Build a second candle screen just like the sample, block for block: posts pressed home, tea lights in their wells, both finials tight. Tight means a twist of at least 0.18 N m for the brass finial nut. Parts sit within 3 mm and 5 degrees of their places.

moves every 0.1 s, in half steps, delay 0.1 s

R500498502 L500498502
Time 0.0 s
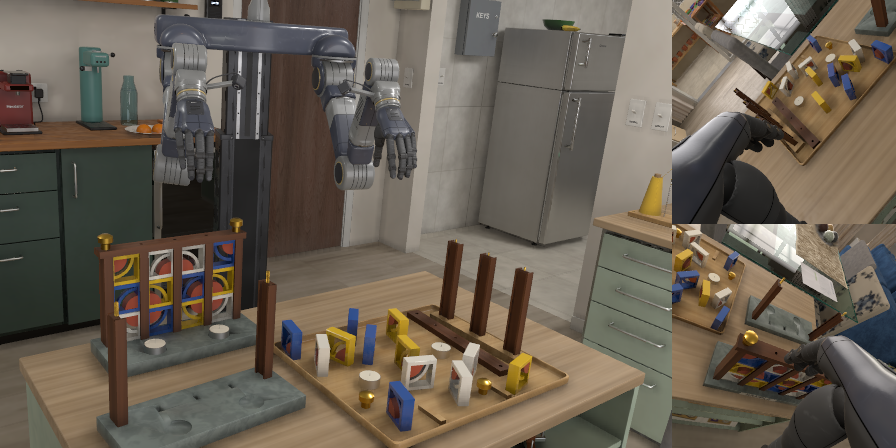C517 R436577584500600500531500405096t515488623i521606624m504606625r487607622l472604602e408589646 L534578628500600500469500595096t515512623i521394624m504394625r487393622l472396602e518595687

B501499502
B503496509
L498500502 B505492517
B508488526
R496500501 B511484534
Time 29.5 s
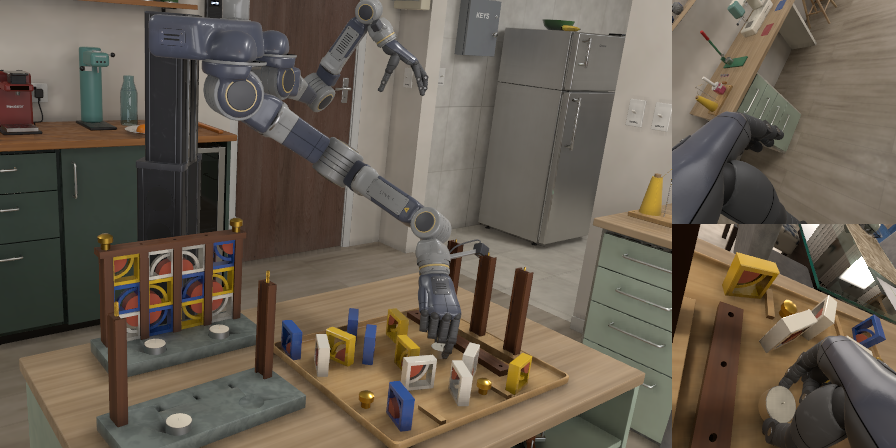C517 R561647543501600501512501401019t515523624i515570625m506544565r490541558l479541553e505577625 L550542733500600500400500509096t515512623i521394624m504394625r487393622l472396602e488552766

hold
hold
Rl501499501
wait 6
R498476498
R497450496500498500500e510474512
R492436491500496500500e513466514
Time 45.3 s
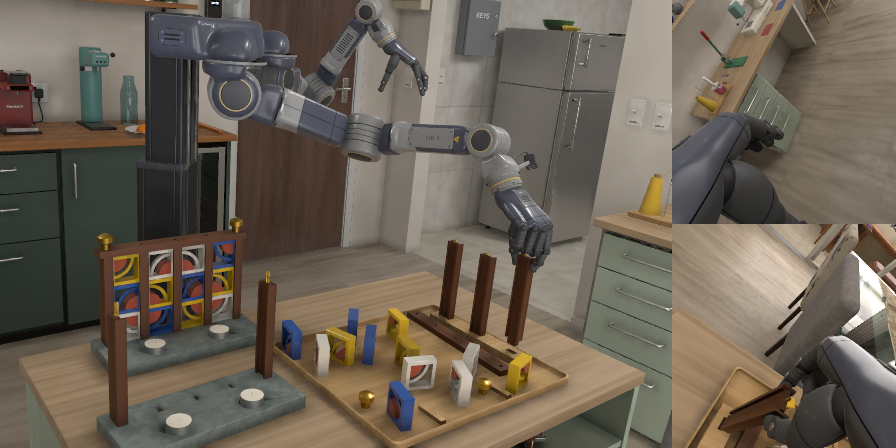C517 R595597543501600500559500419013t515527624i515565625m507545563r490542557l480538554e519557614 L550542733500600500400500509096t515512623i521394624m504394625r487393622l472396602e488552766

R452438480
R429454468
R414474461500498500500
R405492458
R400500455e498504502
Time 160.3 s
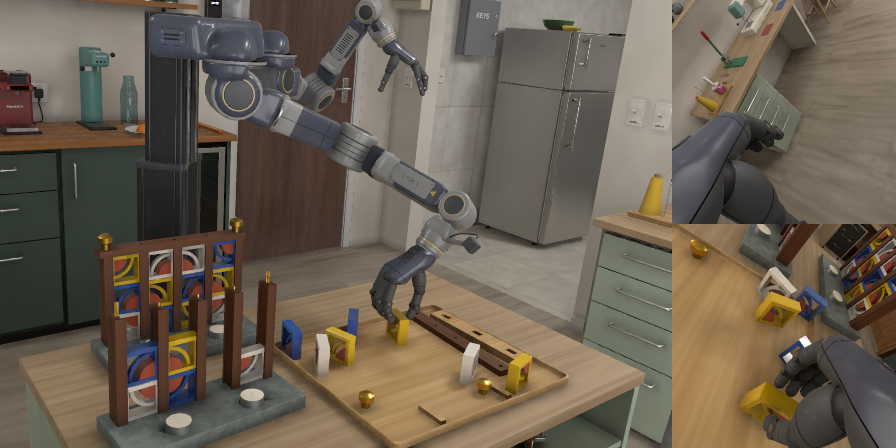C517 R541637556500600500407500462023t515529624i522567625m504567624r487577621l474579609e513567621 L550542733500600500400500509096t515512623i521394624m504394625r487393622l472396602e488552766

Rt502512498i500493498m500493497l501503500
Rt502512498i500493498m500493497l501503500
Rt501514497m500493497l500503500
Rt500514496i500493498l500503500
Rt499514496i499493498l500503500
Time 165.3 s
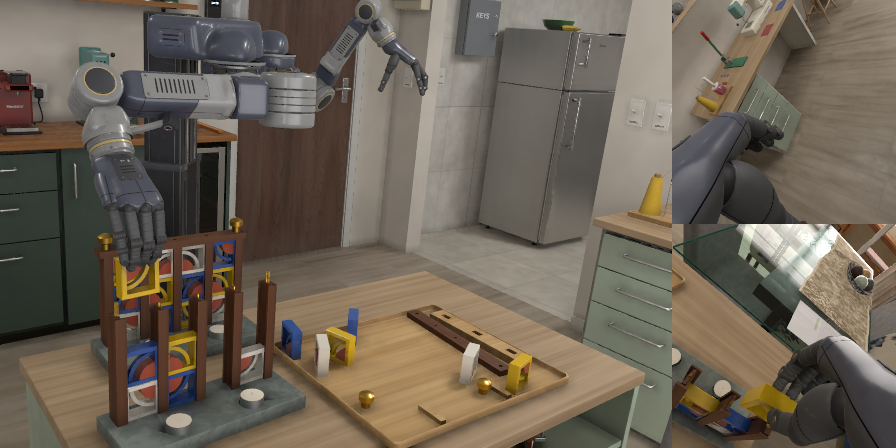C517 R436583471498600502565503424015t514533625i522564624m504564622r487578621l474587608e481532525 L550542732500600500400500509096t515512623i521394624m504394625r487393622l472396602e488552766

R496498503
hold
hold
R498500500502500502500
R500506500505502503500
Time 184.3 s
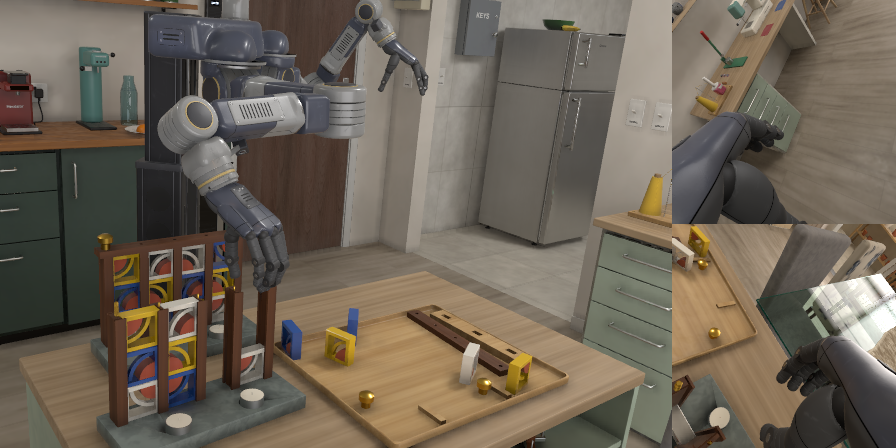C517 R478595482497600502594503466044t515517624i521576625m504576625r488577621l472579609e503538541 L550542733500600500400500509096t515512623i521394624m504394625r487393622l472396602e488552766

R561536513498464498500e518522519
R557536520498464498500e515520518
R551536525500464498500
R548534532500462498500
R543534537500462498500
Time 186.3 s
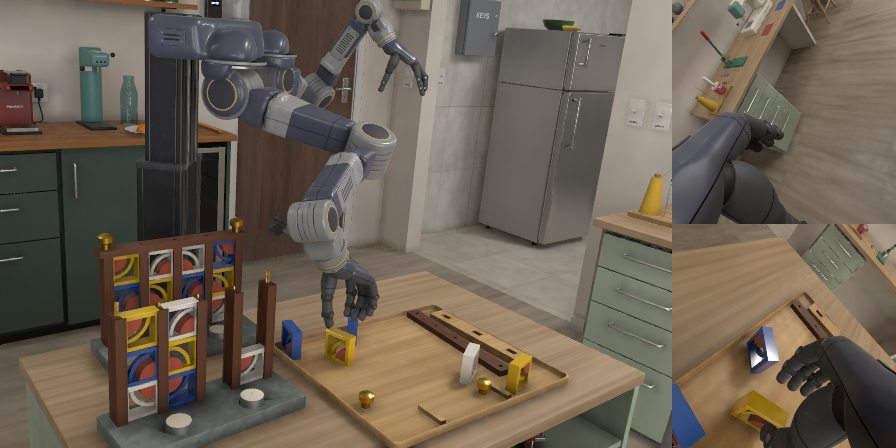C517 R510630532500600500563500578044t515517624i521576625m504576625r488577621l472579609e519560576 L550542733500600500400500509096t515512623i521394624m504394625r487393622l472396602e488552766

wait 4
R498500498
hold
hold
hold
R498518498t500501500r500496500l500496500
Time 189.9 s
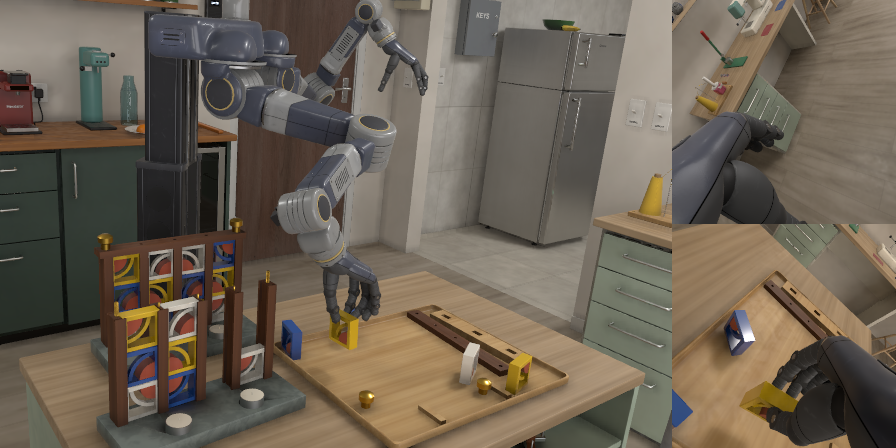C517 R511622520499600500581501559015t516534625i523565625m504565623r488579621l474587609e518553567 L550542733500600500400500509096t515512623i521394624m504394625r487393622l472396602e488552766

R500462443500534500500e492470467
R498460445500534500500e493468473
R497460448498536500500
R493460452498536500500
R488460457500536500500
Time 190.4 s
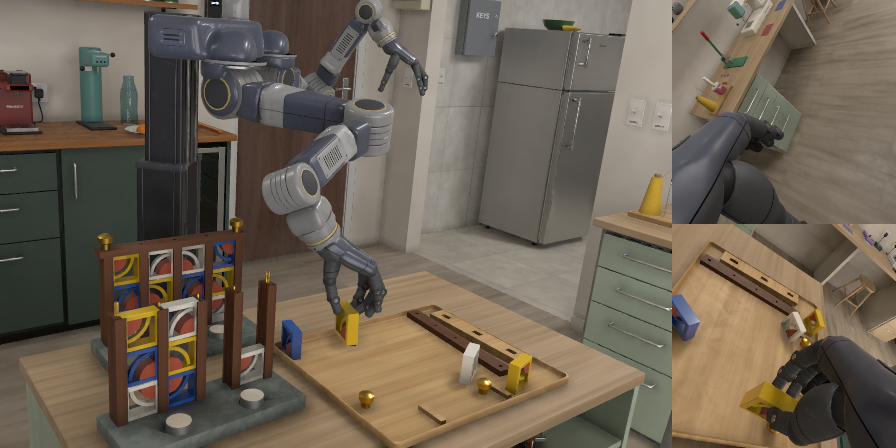C517 R511612505498600500596501528015t516534625i523565625m504565623r488579621l474587609e516545560 L550542733500600500400500509096t515512623i521394624m504394625r487393622l472396602e488552766

R483462464500536500500
R481462471498534500500
R477460476498534500500e499470496
R472462481500536500500e500470500
R467462486500536500500e500472502
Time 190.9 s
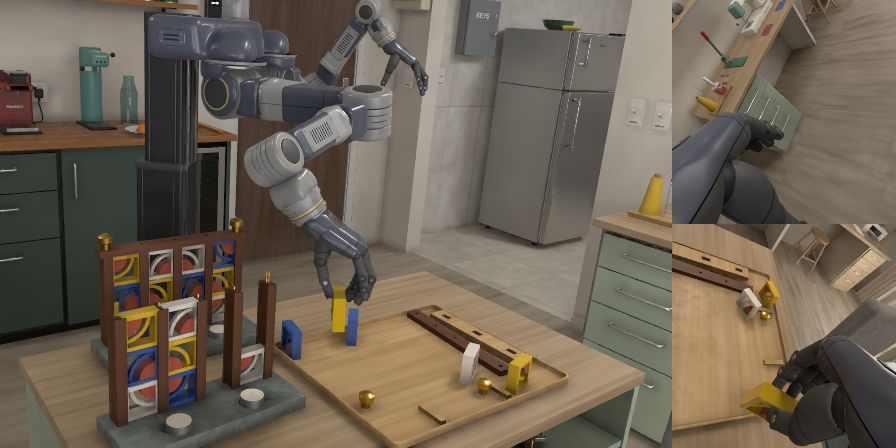C517 R506602497499600500600501498015t516534625i523565625m504565623r488579621l474587609e515539558 L550542733500600500400500509096t515512623i521394624m504394625r487393622l472396602e488552766

R464462490500534500500
R460460495500534500500
R455460500500536500500
R452462507500536500500
R449462511500534502500e504474511
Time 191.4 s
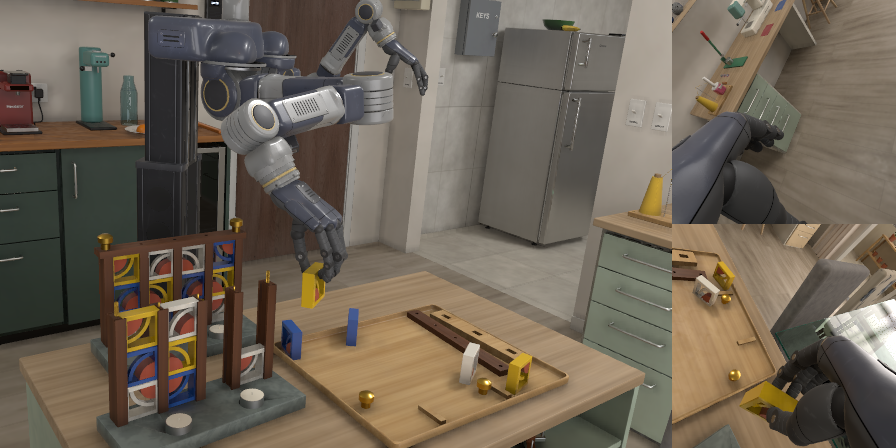C517 R494591496499600501592501461015t516534625i523565625m504565623r488579621l474587609e516531559 L550542733500600500400500509096t515512623i521394624m504394625r487393622l472396602e488552766

R446462514500534502500
R444462514500534500500
R444462514500536500500
R446464514500536502500
R446474516500534502500e499486504
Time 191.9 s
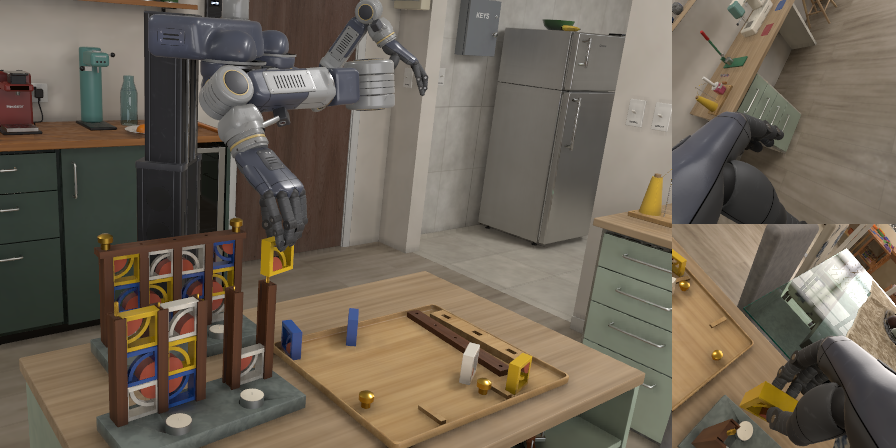C517 R481581499499600501576502435015t516534625i523565625m504565623r488579621l474587609e516527560 L550542733500600500400500509096t515512623i521394624m504394625r487393622l472396602e488552766

R450488513500530500500e498488500
R467512508500518500500
R486532502502506500500
R496526501
R500510500500500502500
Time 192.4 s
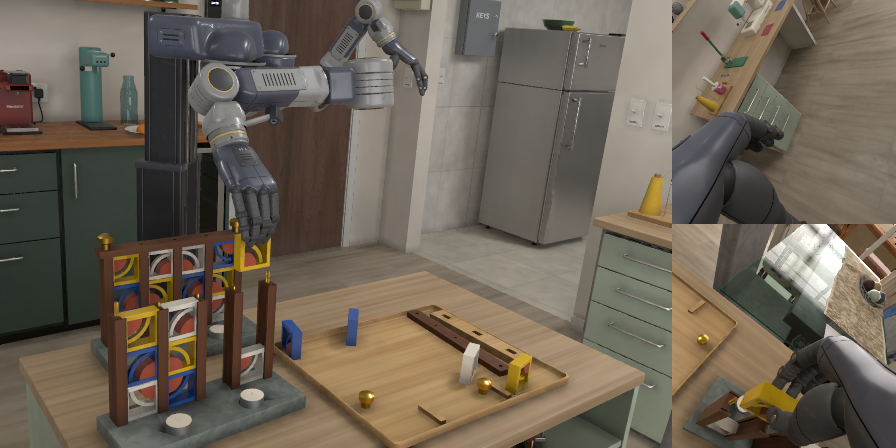C517 R472583501499600502563502422015t516534625i523565625m504565623r488579621l474587609e515526560 L550542733500600500400500509096t515512623i521394624m504394625r487393622l472396602e488552766

R498500500
hold
R498498500
hold
R500502500
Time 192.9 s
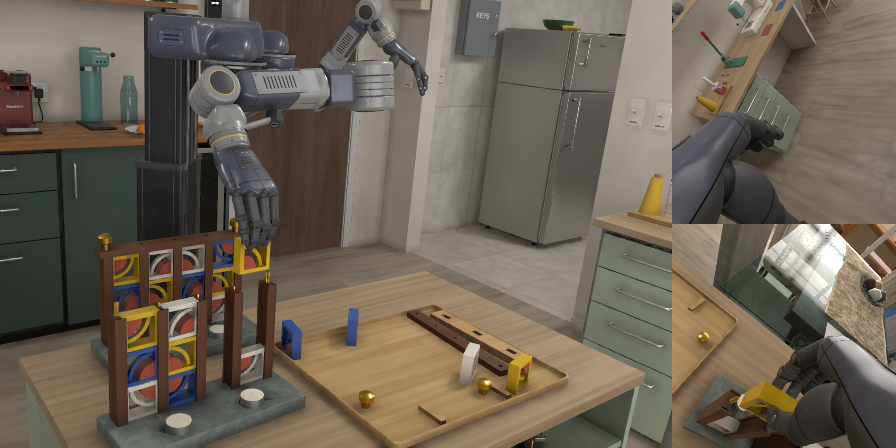C517 R472584501498600502563503422015t516534625i523565625m504565623r488579621l474587609e516527560 L550542733500600500400500509096t515512623i521394624m504394625r487393622l472396602e488552766

R500506500502500500500
R500510500
R498510500502500500500
R498508500
R498508500
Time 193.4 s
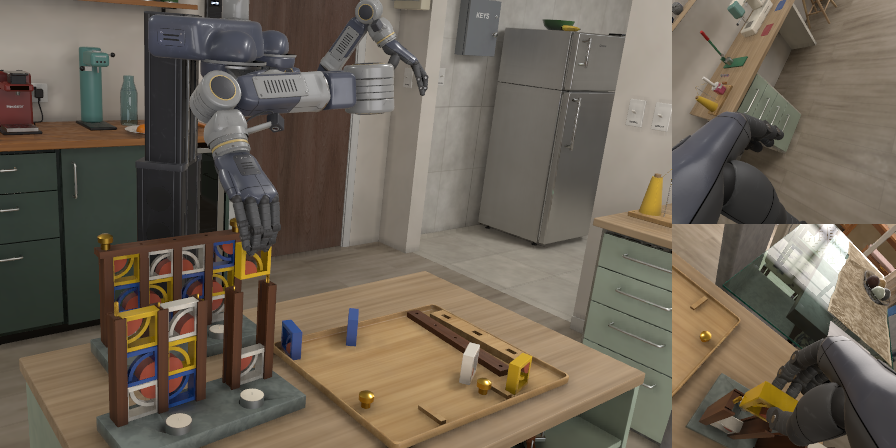C517 R473586501498600504563504422015t516534625i523565625m504565623r488579621l474587609e516529559 L550542733500600500400500509096t515512623i521394624m504394625r487393622l472396602e488552766

R498508500
R498510500
R498510500
R496508501
R496508501
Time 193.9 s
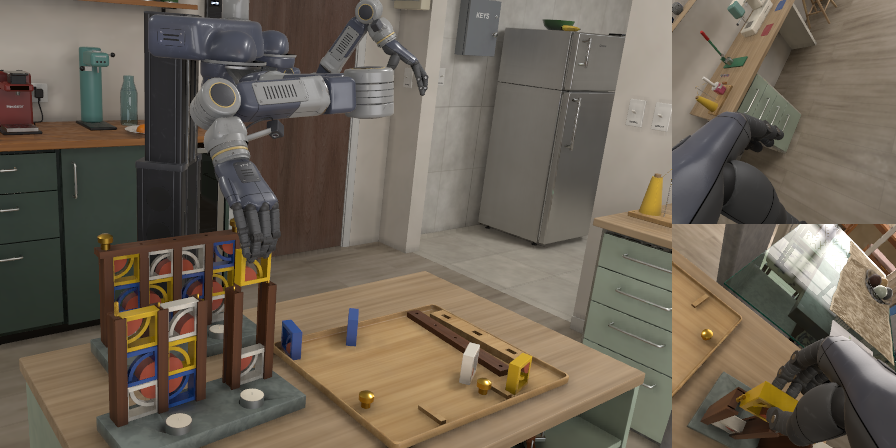C517 R473589501498600504563504422015t516534625i523565625m504565623r488579621l474587609e516530559 L550542733500600500400500509096t515512623i521394624m504394625r487393622l472396602e488552766

R498508500
R498510500
R498510500e498498498
R498508500
R498508500
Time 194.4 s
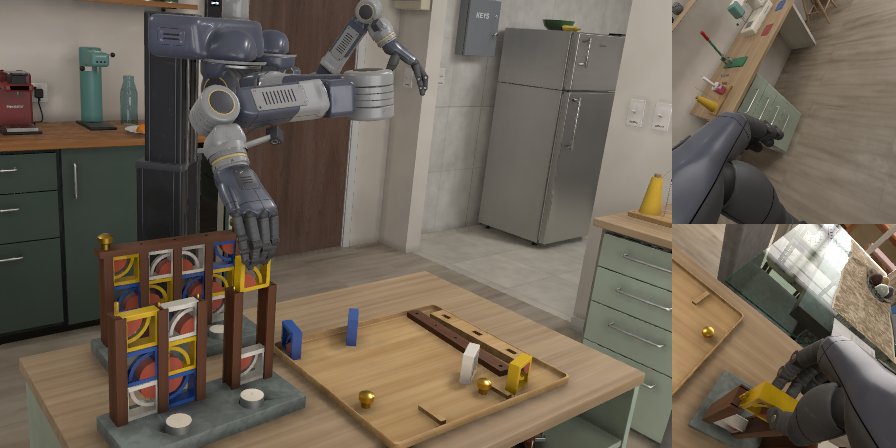C517 R473592501499600504563504422015t516534625i523565625m504565623r488579621l474587609e516531559 L550542733500600500400500509096t515512623i521394624m504394625r487393622l472396602e488552766

R498508500
R498504498
hold
hold
hold
R498524500
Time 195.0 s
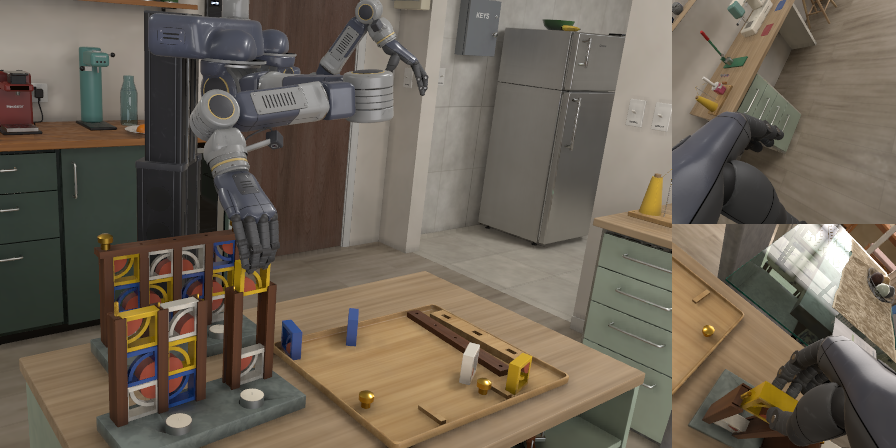C517 R473593501498600504563504422015t516534625i523565625m504565623r488579621l474587609e516532559 L550542733500600500400500509096t515512623i521394624m504394625r487393622l472396602e488552766

R498550500
R498562500e499530496
R498564500e497528492
R498564500
R498564500
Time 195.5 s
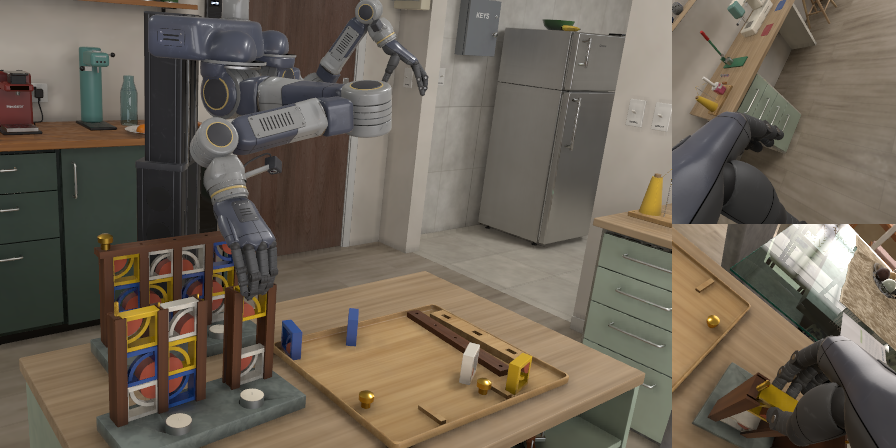C517 R473606501499600504563504422015t515534625i523565625m504565623r488579621l474587609e515538557 L550542733500600500400500509096t515512623i521394624m504394625r487393622l472396602e488552766

R498554500
R498540500e493520495
R498520500
hold
hold
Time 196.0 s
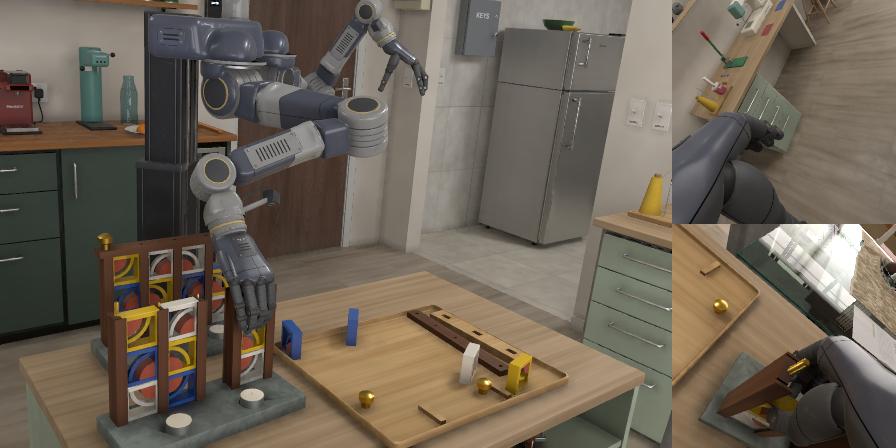C517 R473619501499600504563504422015t515534625i523564625m504565623r488579621l474587609e514545556 L550542733500600500400500509096t515512623i521394624m504394625r487393622l472396602e488552766

hold
R498500500t500511497i499495499m500496498l499503499
Rt500504499i500498499m500498499l500501500
Rt500499500i500501500m500501500r500501500
Rt500498500i500502500m500502500r500503500l501499501
Rt500497500i500503500m500503500r500504500l501502499
Rt500496500i500504500m500504500r500505500l501504499
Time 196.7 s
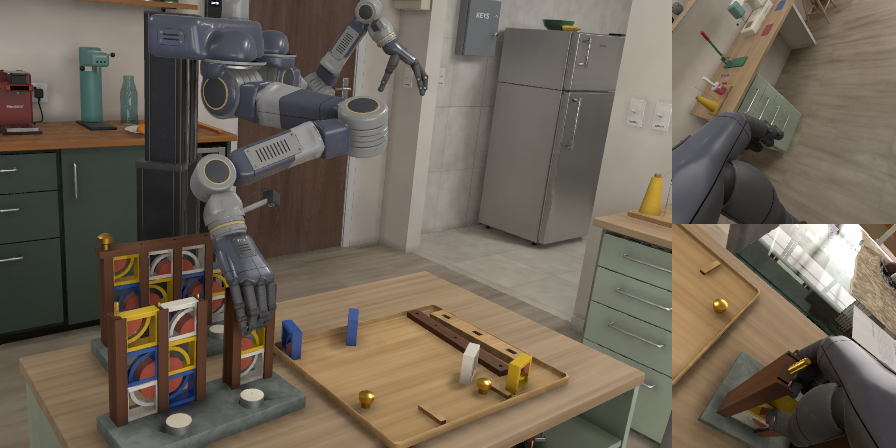C517 R473619501498600503563504422019t515532625i523566625m503566623r488579621l474588609e514545556 L550542733500600500400500509096t515512623i521394624m504394625r487393622l472396602e488552766

Rt500486499i500511500m500512501r500509500l500505498
Rt500487500i499508501m500509502r500506500l499505498
Ri498505500m501505501r500502500l498505498
Ri498501500m501500501r500497500l498502499
Rr500494500l498501500
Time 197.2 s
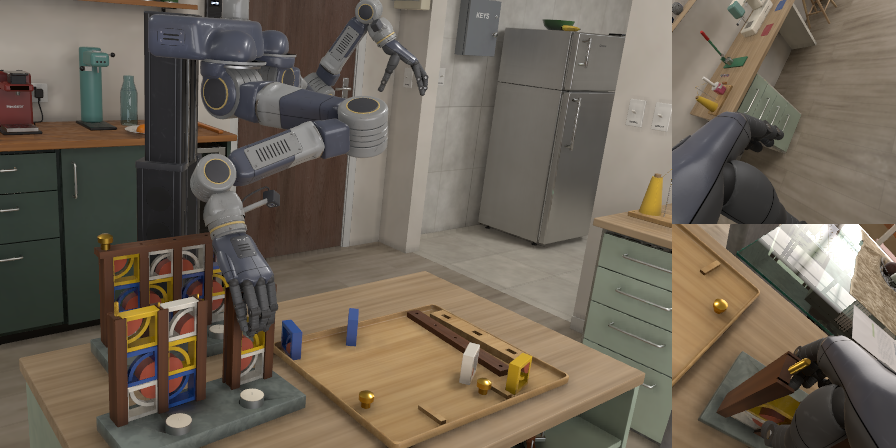C517 R473619501498600503563504422043t515518625i522576625m504577625r488588621l474591609e514545556 L550542733500600500400500509096t515512623i521394624m504394625r487393622l472396602e488552766

Rr500493500l499499501
R498494500r500493500l499498500
R498474500r500494500l500496500
R498450500l500495500
R498430498l500494500e507460507
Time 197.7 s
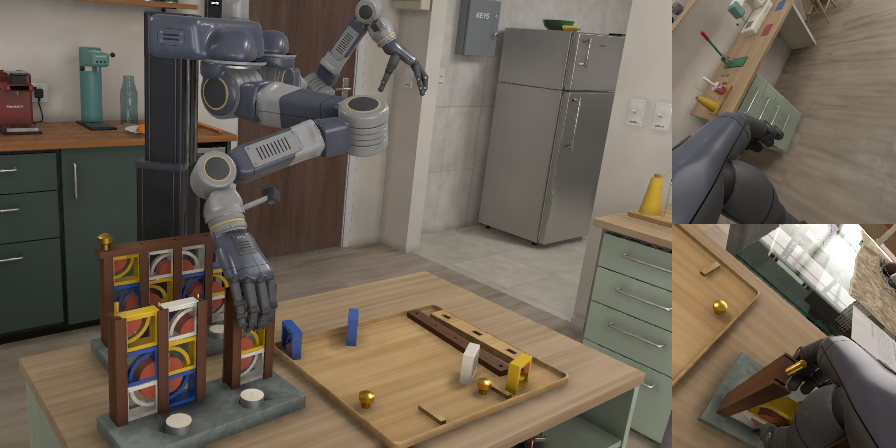C517 R473615501498600503563504422043t515518625i521576625m504576625r488578622l473587609e515543557 L550542733500600500400500509096t515512623i521394624m504394625r487393622l472396602e488552766

R500418500l499495500e505450507 Le500498500
R503416506500498500500l500495500e509452517
R511424516500496500500e513458528
R534448541500492498500e524470553
R554478563500488498500e530482578
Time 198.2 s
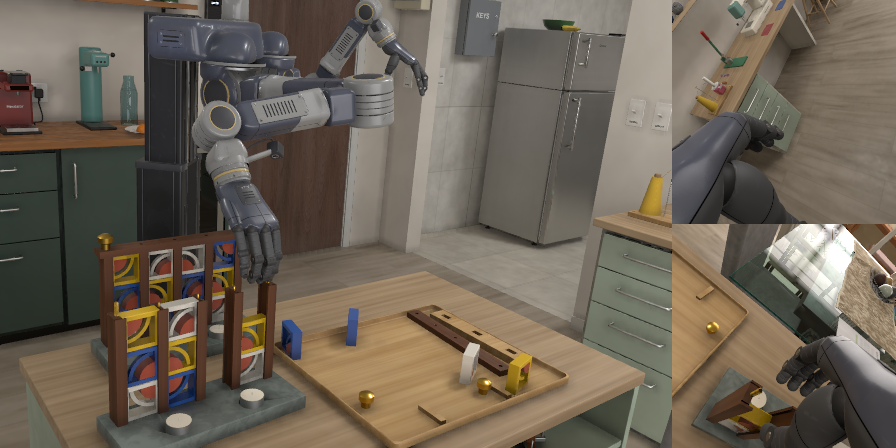C517 R474595503498600503564503423043t515518625i521576625m504576625r488577622l472580609e517533561 L550542733500600500400500509096t515512623i521394624m504394625r487393622l472396602e488552766

R564498574500484500500e532496596
R565506576500482500500e527498603
R562516574500480498500e520502602
R562528574500476498500e509508596
R557542569500470498500e505518582
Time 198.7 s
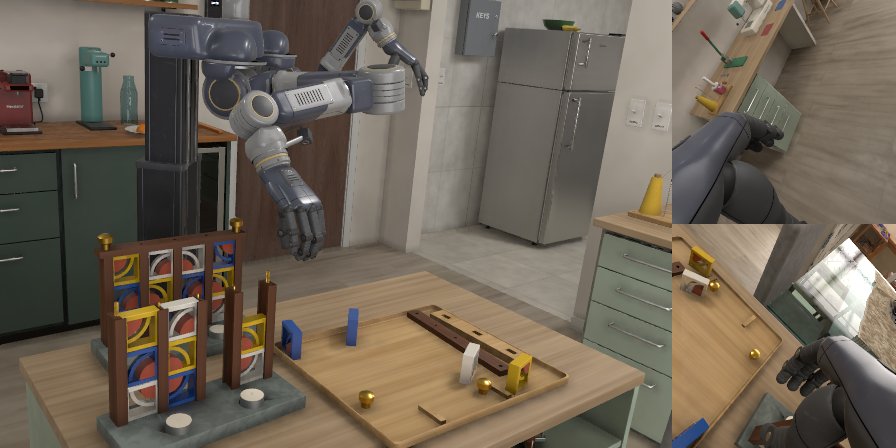C517 R491594523499600502575502434043t515518625i521576625m504576625r488577622l472579609e524530586 L550542733500600500400500509096t515512623i521394624m504394625r487393622l472396602e488552766

R552554562500468498500e500524565
R546562555500466498500
R543566549500464498500
R539568550500464498500
R539568550500466498500e492534536
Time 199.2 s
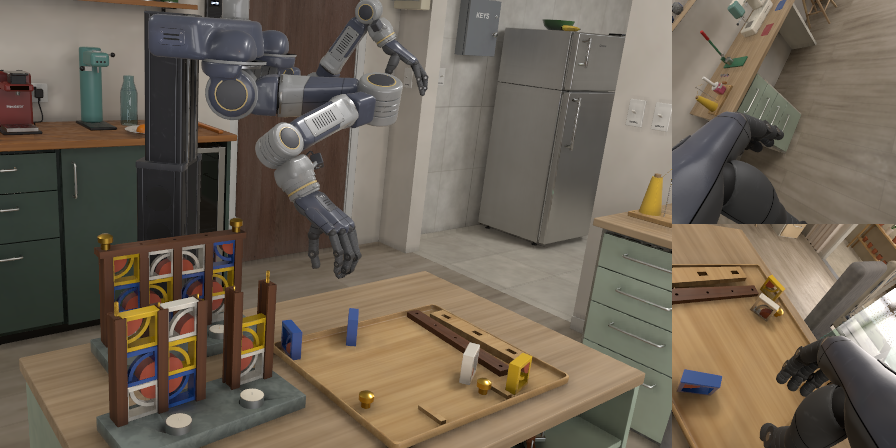C517 R507611541499600500593501463043t515518625i521576625m504576625r488577622l473579609e523541606 L550542733500600500400500509096t515512623i521394624m504394625r487393622l472396602e487552766

R539568548500466498500e492532532
R538564544500466498500e491534530
R531552535500474500500e490526526
R523536524500482500500
R510520512500490498500
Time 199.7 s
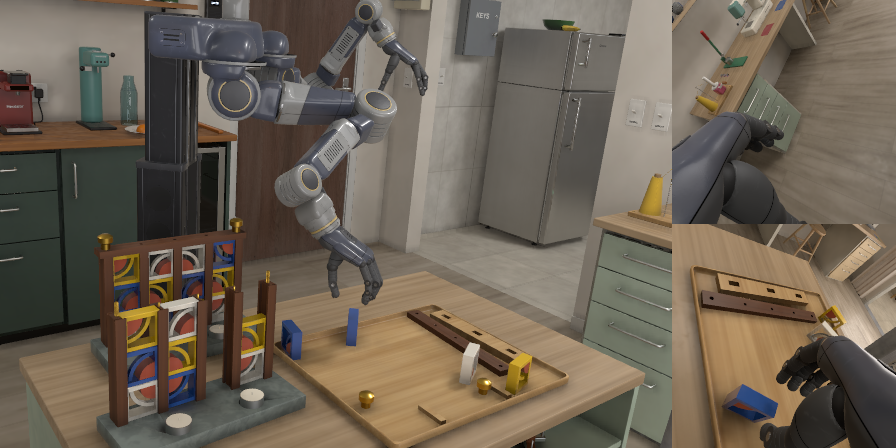C517 R517628553500600500600500491043t515518625i521576625m504576625r488577622l473579609e521549614 L550542733500600500400500509096t515512623i521394624m504394625r487393622l472396602e487551766

hold
hold
hold
hold
R497518496502500500500t500504499i500496500m500496500r500496500l500496500
R495536497t500505499i500498500m500499500
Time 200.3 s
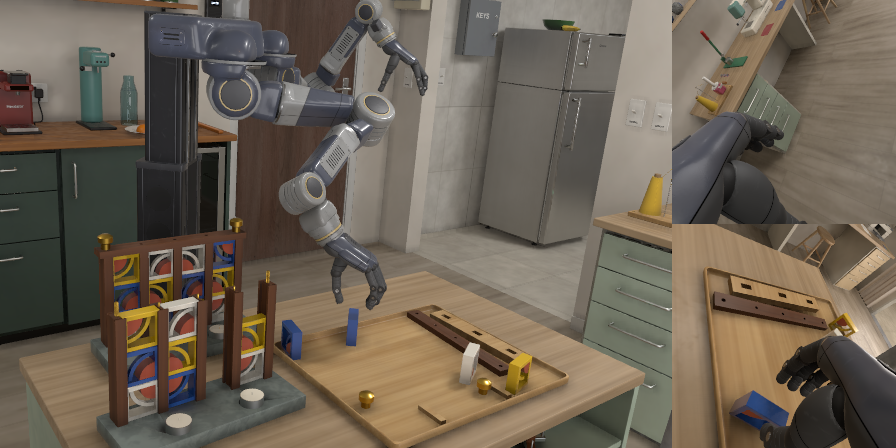C517 R518630555500600500600499494043t515518625i521576625m504576625r488577622l473579609e520549614 L550542733500600500400500509096t515512623i521394624m504394625r487393622l472396602e487552766

R496536499t500503500i500497500m500497500r500497500l500497500
R498526498t500504500i500498500m500499500l500499500e499512494
R498514498t500509498i500495499m500497499e501502496
Rt500499500i500499500m500499500
Ri500501500
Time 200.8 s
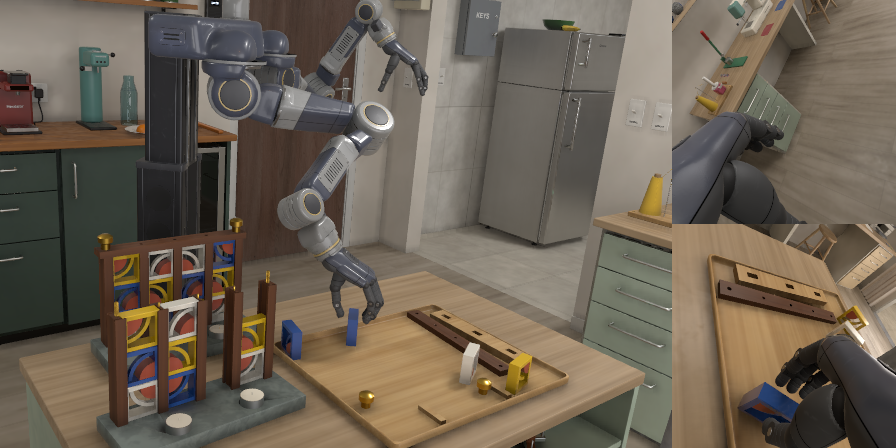C517 R517637554500600500600500494030t516526623i521570625m504572625r488573622l472575609e520554612 L550542733500600500400500509096t515512623i521394624m504394625r487393622l472396602e487552766

hold
Rt501506501i500497501m499496501r500505500l501504500
Rt500509500i501493499m499494499l502504500
Rt500512499i502492499m500493498l502504500
Rt501513497i501492498m500493497l502503500
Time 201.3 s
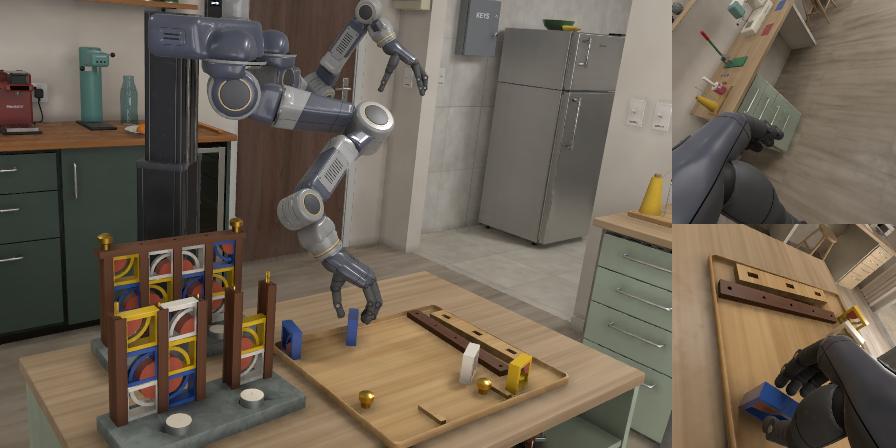C517 R517637554500600500600500494024t516529625i522567625m503568625r488578622l474579609e520554612 L550542733500600500400500509096t515512623i521394624m504394625r487393622l472396602e487552766

Rt502513497i500493498m501493497l501503500
Rt502513497i499493498m500493497l501503500
Rt501514496i499493498l500503500
Rt500514496m500493497l500503500
Rt499514496l499503500
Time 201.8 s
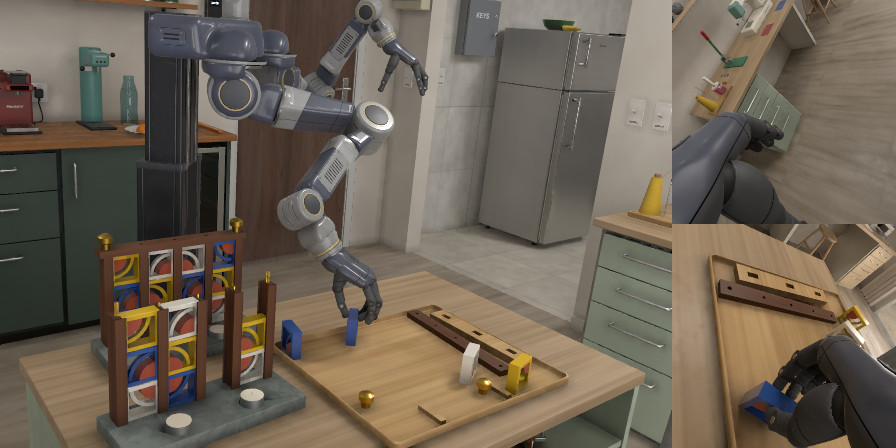C517 R517637554500600500600500494015t517534624i522564624m504564623r488578621l475583609e520554612 L550542733500600500400500509096t515512623i521394624m504394625r487393622l472396602e487552766

Rl499503500
Rt499514496l499503499
hold
hold
R495476497
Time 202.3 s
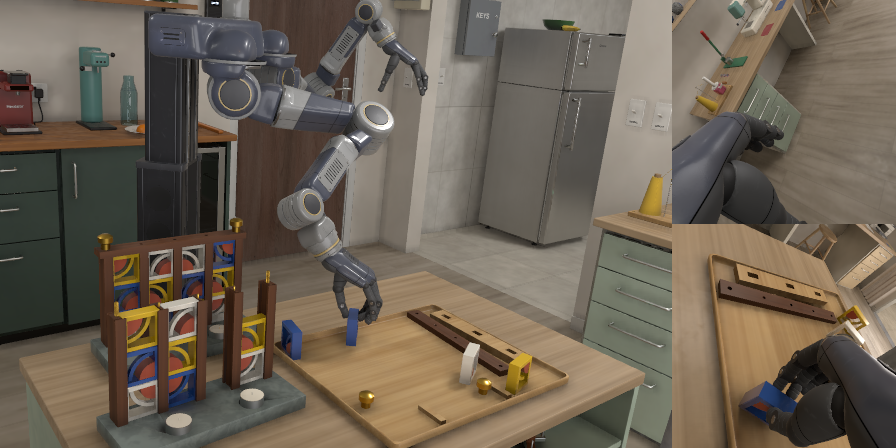C517 R517637554500600500600500494015t516534624i522564624m504564623r488578622l474587608e520554612 L550542733500600500400500509096t515512623i521394624m504394625r487393622l472396602e487552766

R489452494500504500500
R467440484500510502500e508470490
R444434473500518502500e511474470
R430436464502522500500e514486455
R424438461502524500500e509496437
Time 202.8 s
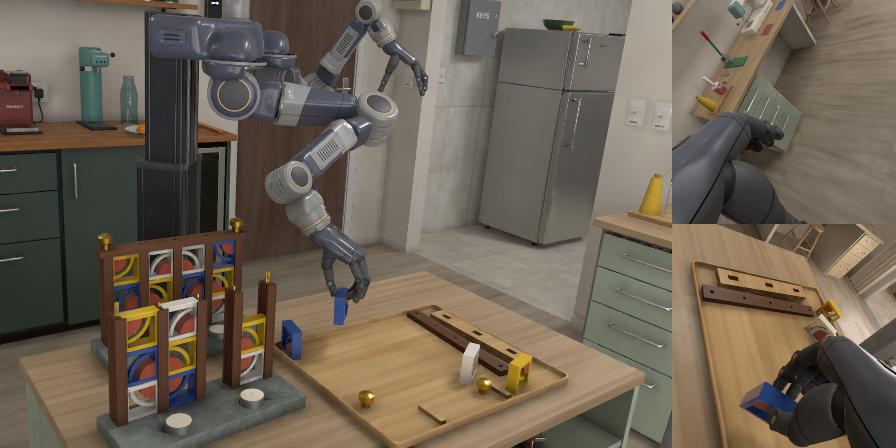C517 R507621549500600500598500482015t515534625i522564624m504564623r488578622l474588608e522548607 L550542733500600500400500509096t515512623i521394624m504394625r487393622l472396602e488552766

R423440459500526500500e505494428
R425440457500526502500e502494422
R430438452502526502500e499492415
R435438445502526500500e495482407
R442436437500526500500e492450410
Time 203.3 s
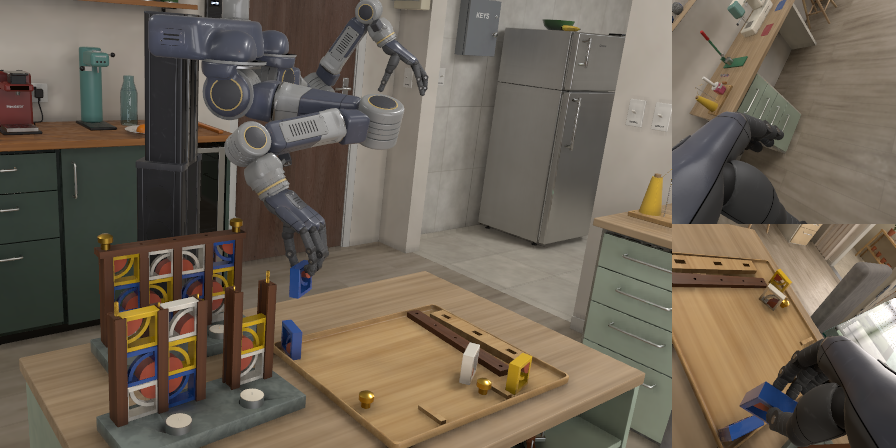C517 R489606538500600501592501460015t515534625i522564624m504564623r488578622l474588608e524547589 L550542733500600500400500509096t515512623i521394624m504394625r487393622l472396602e487552766

R449436432500526502500e486422421 Le500498500
R459436428500526502500e481420438
R464436425500526502500e479444453
R469438420500526500500e480464459
R471440420500524500500e481474461
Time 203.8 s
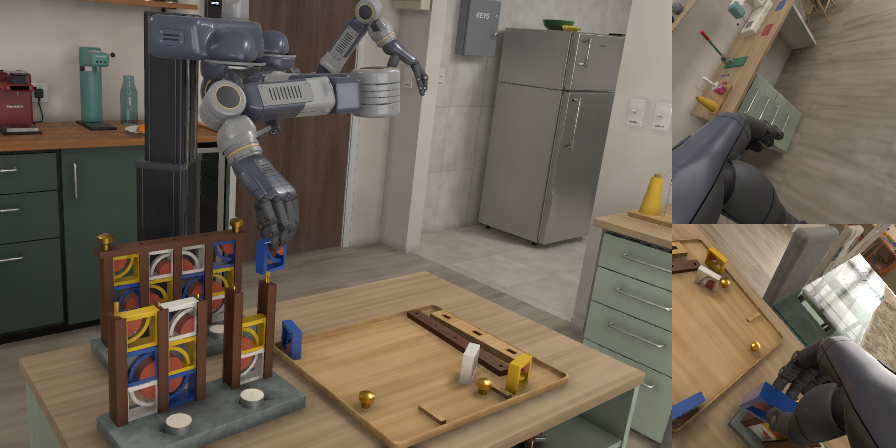C517 R477587516499600502577502437015t515534625i522564624m504564623r488578622l474588608e518529565 L550542733500600500400500509096t515512623i521394624m504394625r487393622l472396602e487551766

R474450421500524500500e481480465
R477466427500522500500e484488470
R486500456500514500500e491504481
R493528485e501518494
R498526500e504516501
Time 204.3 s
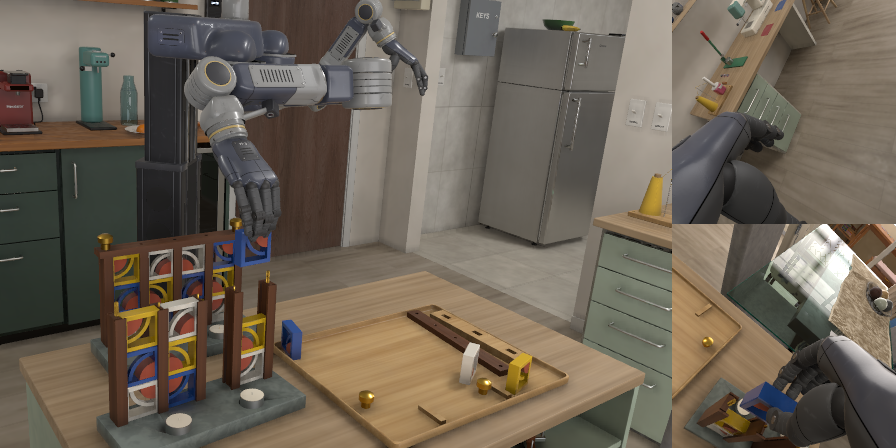C517 R473581501500600503567502426015t515534625i522564624m504564623r488578622l474588608e514526558 L550542732500600500400500509096t515512623i521394624m504394625r487393622l472396602e487552766

Re505506505
hold
R498498500
R498500498500500500500
R498504498502500502500
R498508500504502501500
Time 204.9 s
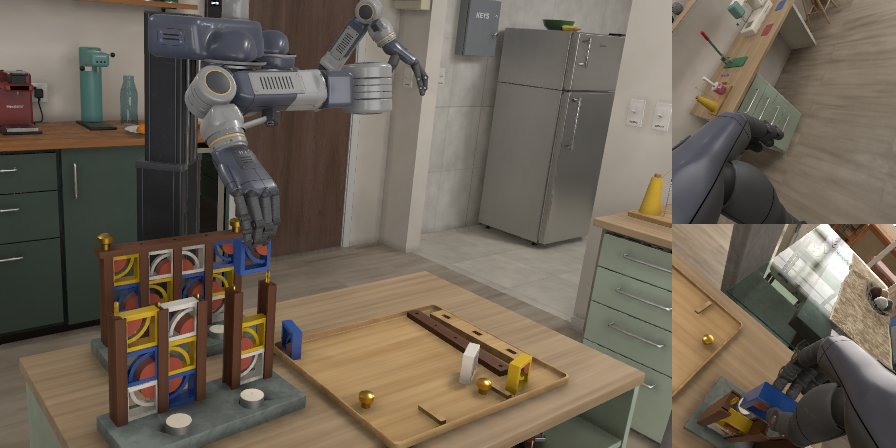C517 R473584501499600502567502425015t515534625i522564624m504564623r488578622l474588608e515529558 L550542733500600500400500509096t515512623i521394624m504394625r487393622l472396602e487551766

R498510500504502499500
R498512500
R498510500502500500500
R498510500
R498510500
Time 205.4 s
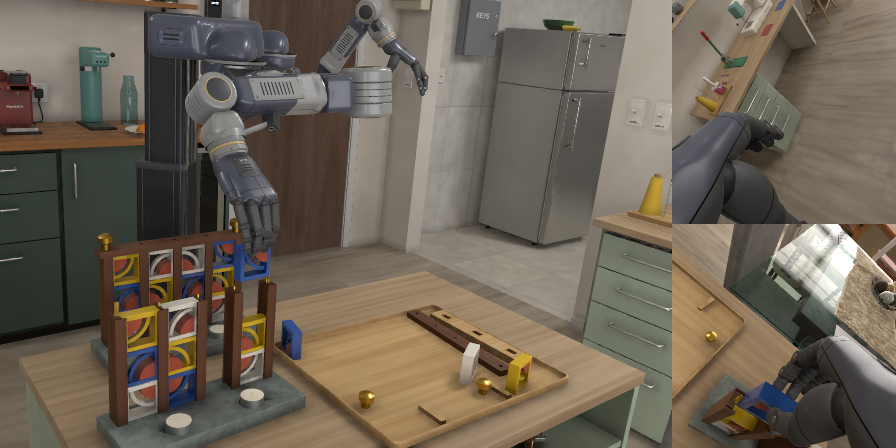C517 R473587501499600506566505425015t515534625i522564624m504564623r488578622l474588608e515530557 L550542733500600500400500509096t515512623i521394624m504394625r487393622l472396602e487551766

R498510498
R498510498
R498510500
R498508500
R498508500
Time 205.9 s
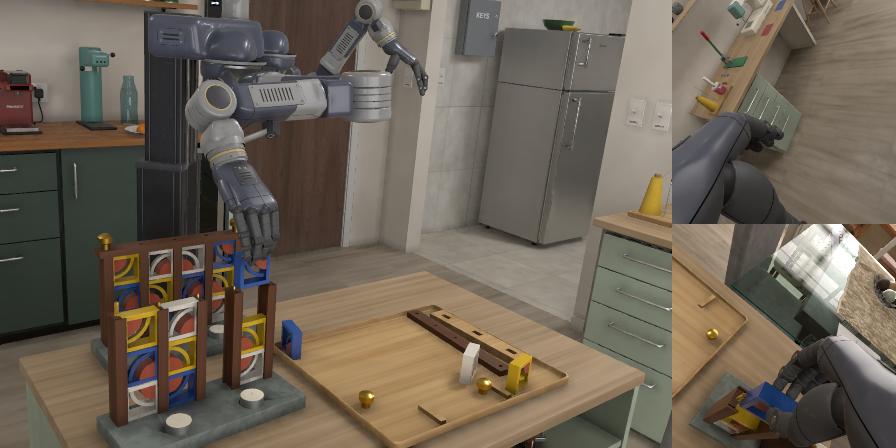C517 R473590501499600506566505425015t515534625i522564624m504564623r488578622l474588608e515532557 L550542733500600500400500509096t515512623i521394624m504394625r487393622l472396602e487551766

R498510500e500502500
R498510500e500500502
R498508500e503500504
R498504500
R498500500
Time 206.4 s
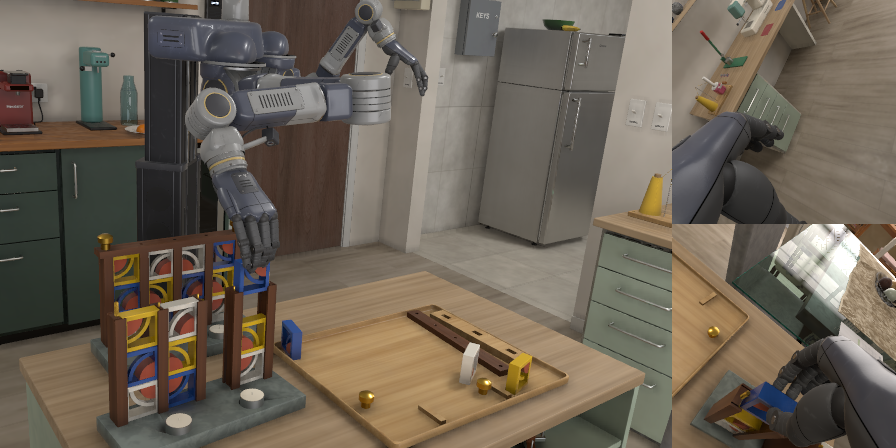C517 R473592501499600506566505425015t515534625i522564624m504564623r488578622l474588608e514532557 L550542733500600500400500509096t515512623i521394624m504394625r487393622l472396602e488552766

hold
hold
R498514500
R498530500
R496540501
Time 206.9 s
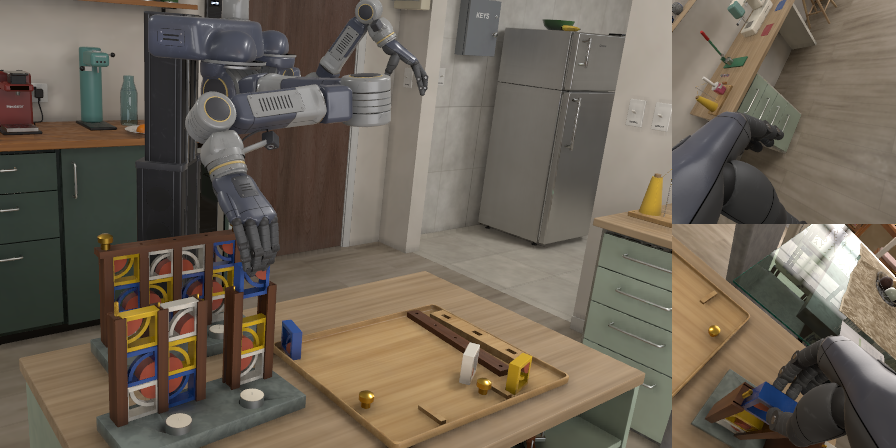C517 R473596501499600506566505425015t515534625i522564624m504564623r488578622l474588608e515534556 L550542733500600500400500509096t515512623i521394624m504394625r487393622l472396602e487551766

R496542501
R498534500e502516500
R498524500e502506500
R498512500
hold
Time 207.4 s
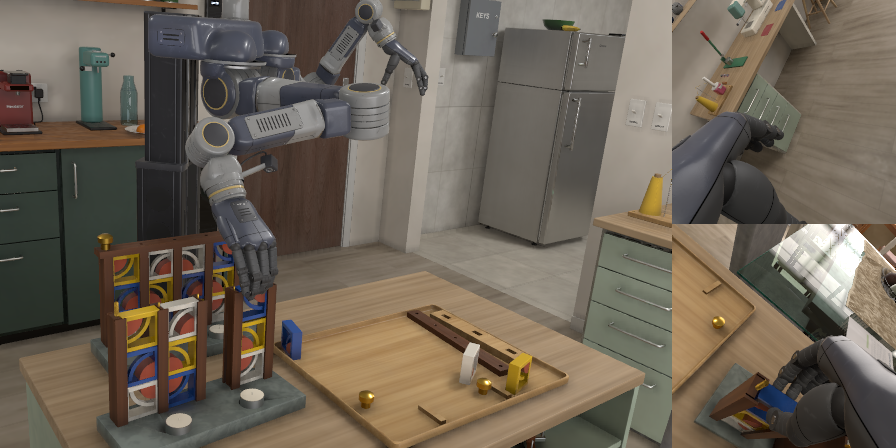C517 R473604501499600506566505425015t515534625i522564624m504564623r488578622l474588608e514538556 L550542733500600500400500509096t515512623i521394624m504394625r487393622l472396602e487551766

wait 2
Rt500507498i500497499m500497499
Rt501500500i500499500m500499500
Rt500498500i500502500m500502500r500502500l500502500
Rt500497500i500503500m500503500r500503500l501501500
Rt499497500i500504500m500504500r500505500l500504500
